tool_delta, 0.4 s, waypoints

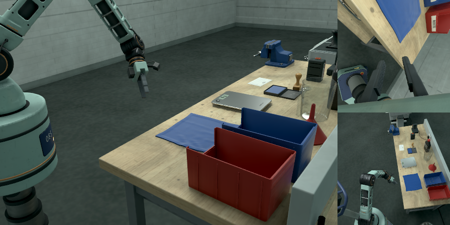R -107 440 1159, 24 72 -65, 32 -69 -65, 34. Camera 701, -2 41 91, 100 4 0

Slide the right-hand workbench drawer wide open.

R593383570462528481501
